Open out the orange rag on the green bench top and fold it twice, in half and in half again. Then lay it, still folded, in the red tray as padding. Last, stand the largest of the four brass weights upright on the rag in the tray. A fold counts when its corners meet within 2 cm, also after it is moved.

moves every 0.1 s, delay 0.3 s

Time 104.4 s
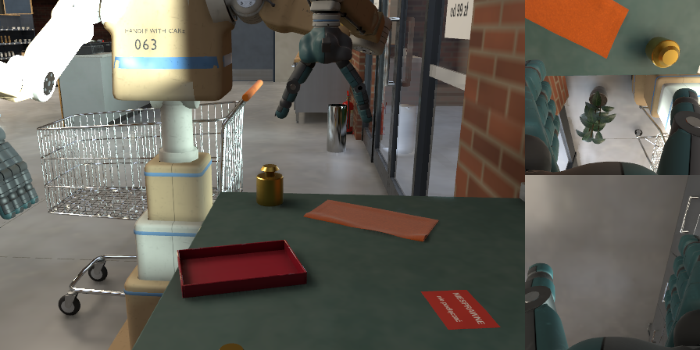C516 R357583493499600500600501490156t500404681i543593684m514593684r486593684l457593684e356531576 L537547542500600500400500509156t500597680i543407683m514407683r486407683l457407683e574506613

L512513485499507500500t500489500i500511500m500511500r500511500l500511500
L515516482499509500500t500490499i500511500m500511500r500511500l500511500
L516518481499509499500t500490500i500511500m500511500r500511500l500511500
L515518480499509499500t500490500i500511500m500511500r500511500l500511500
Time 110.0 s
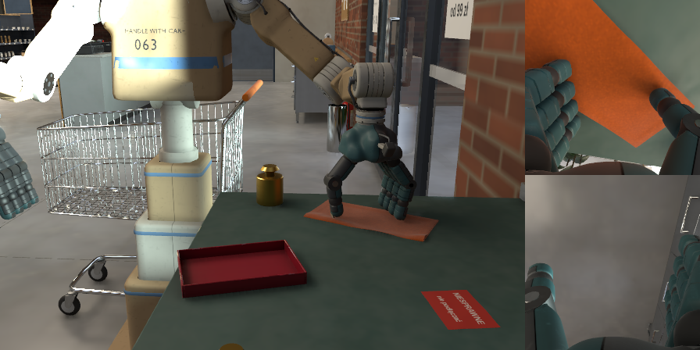C516 R357583493499600500600501490156t500404681i543593684m514593684r486593684l457593684e356531576 L558594514500600500403500475099t500564681i543439684m514439684r486439684l457439684e551536597

L497498502500467500500
L496498502500467500500
L496498501500467500500
L497498501500467500500
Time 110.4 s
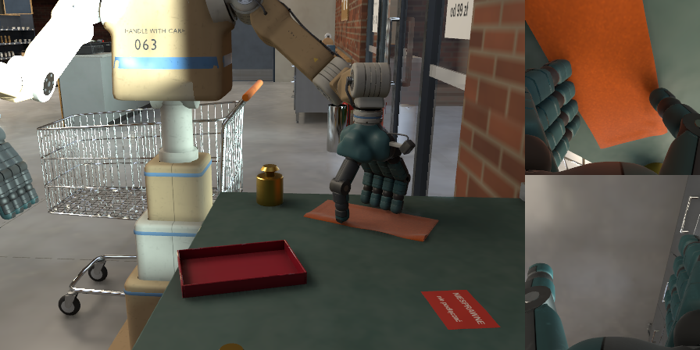C516 R357583493499600500600501490156t500404681i543593684m514593684r486593684l457593684e356531576 L556594514500600500427500432099t500564681i543439684m514439684r486439684l457439684e551536598

L497497502500467500500
L496497502500468500500
L497498502500468500500
L497498502500467500500
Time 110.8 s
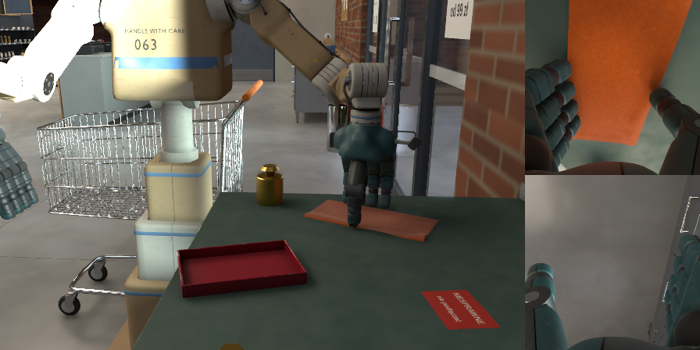C516 R357583493499600500600501490156t500404681i543593684m514593684r486593684l457593684e356531576 L555595514500600500475500403099t500564681i543439684m514439684r486439684l457439684e550537598

L497498503500467500500
L498498505500467500500
L500498507500467500500
L501498510500468500500
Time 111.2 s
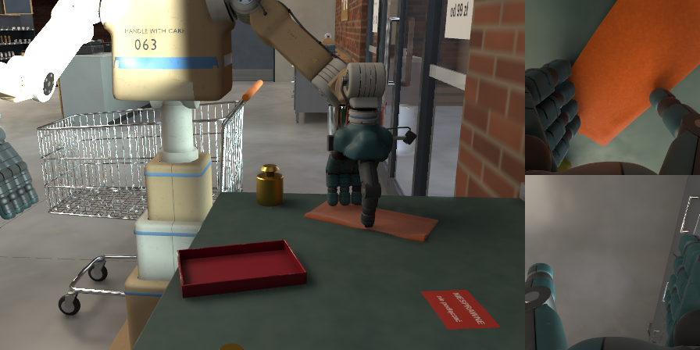C516 R357583493499600500600501490156t500404681i543593684m514593684r486593684l457593684e356531576 L554595514500600500518500402099t500564681i543439684m514439684r486439684l457439684e550537598

L502498512500468500500
L502498513500467500500
L503498513501467501500
L503497513500468501500
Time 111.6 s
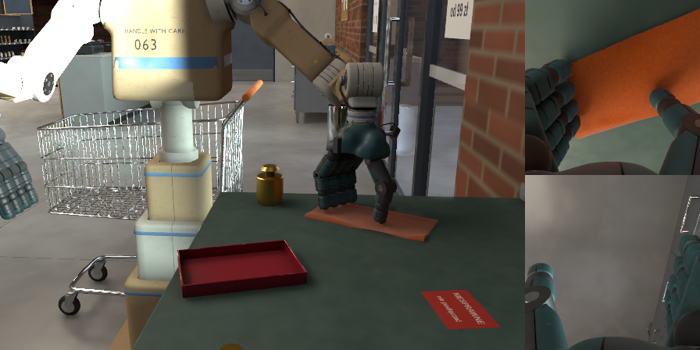C516 R357583493499600500600501490156t500404681i543593684m514593684r486593684l457593684e356531576 L554595516500600500563499422099t500564681i543439684m514439684r486439684l457439684e551538600

L503498513500470500500
L502498511500474500500
L501498508501481500500
L500497504500489500500
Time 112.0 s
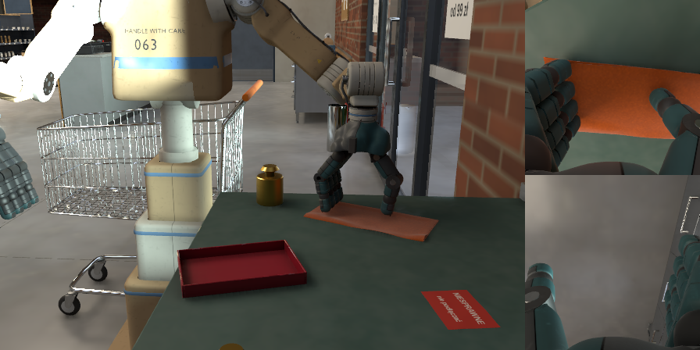C516 R357583493499600500600501490156t500404681i543593684m514593684r486593684l457593684e356531576 L556595522500600499594500467099t500564681i543439684m514439684r486439684l457439684e556537607

L499498502
hold
hold
hold
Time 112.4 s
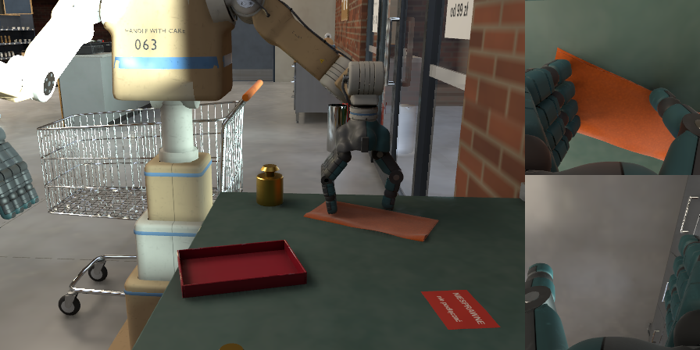C516 R357583493499600500600501490156t500404681i543593684m514593684r486593684l457593684e356531576 L556594524500600499600500491099t500564681i543439684m514439684r486439684l457439684e557537608

L500494501500501500500
L500491500500503500500
L502488495500509500500
L505488489500516500500
L508490484500523500500
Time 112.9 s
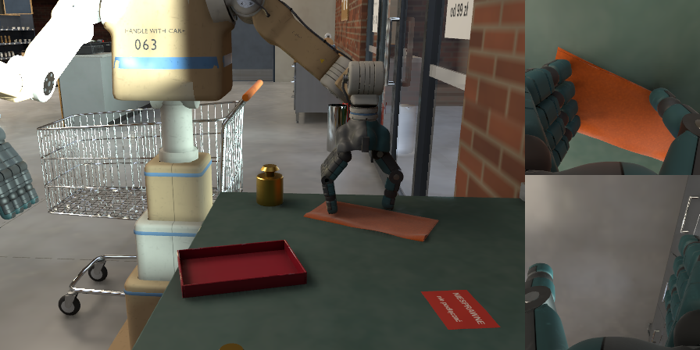C516 R357583493499600500600501490156t500404681i543593684m514593684r486593684l457593684e356531576 L556594524500600500600500490099t500564681i543439684m514439684r486439684l457439684e557536608

L508495482500526500500
L506497485499522499500
L504497490499515499500
L502497497499507499500
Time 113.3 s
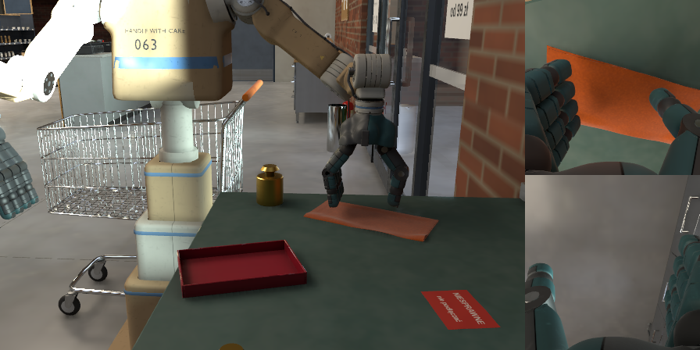C516 R357583493499600500600501490156t500404681i543593684m514593684r486593684l457593684e356531576 L559590518499600500593501463099t500564681i543439684m514439684r486439684l457439684e555533601

hold
hold
L499498501500500500500
L499498501
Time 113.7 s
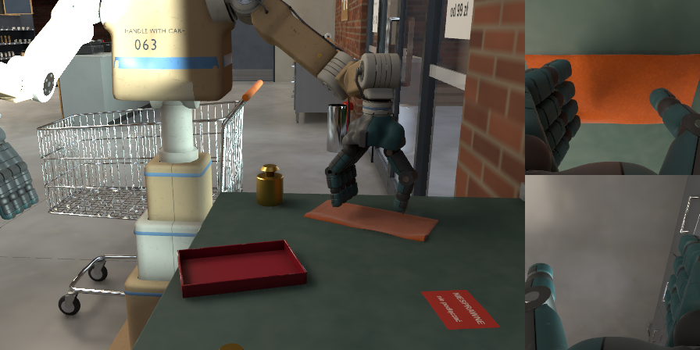C516 R357583493499600500600501490156t500404681i543593684m514593684r486593684l457593684e356531576 L561590514499600500584500446099t500564681i543439684m514439684r486439684l457439684e554533598

hold
hold
L500500501
L501503500
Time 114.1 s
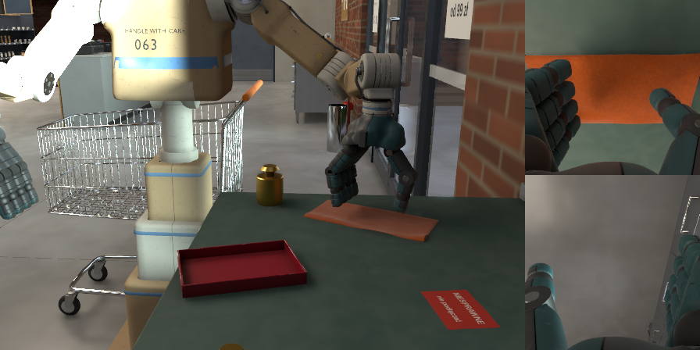C516 R357583493499600500600501490156t500404681i543593684m514593684r486593684l457593684e356531576 L561590514500600500584500446099t500564681i543439684m514439684r486439684l457439684e554533598

L501506500500499499500
L501508500
L500508500
L499506501
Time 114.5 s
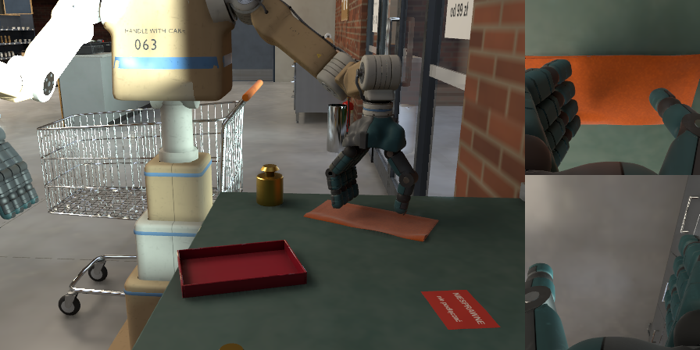C516 R357583493499600500600501490156t500404681i543593684m514593684r486593684l457593684e356531576 L562592514500600500584500446099t500564681i543439684m514439684r486439684l457439684e553534597

L499503501
L500501502
Lt500499500i500501500m500501500r500501500l500501500
Lt500495500i500502500m500502500r500502500l500502500
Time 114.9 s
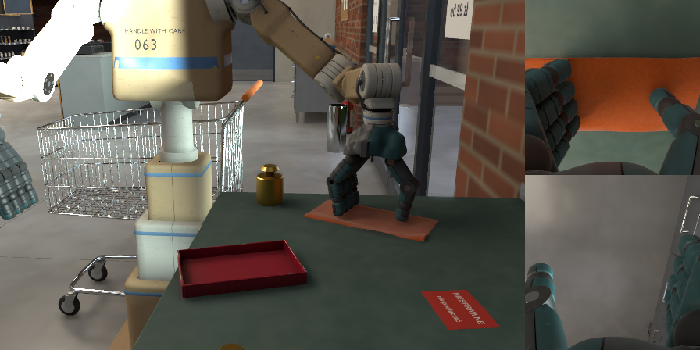C516 R357583493499600500600501490156t500404681i543593684m514593684r486593684l457593684e356531576 L562595513500600500585500447099t500564681i543439684m514439684r486439684l457439684e552535597

Lt500491500i500504500m500504500r500504500l500504500
L499500502
L499500502t500494500
Li500503500m500503500r500503500l500503500
Li500503500m500503500r500503500l500503500
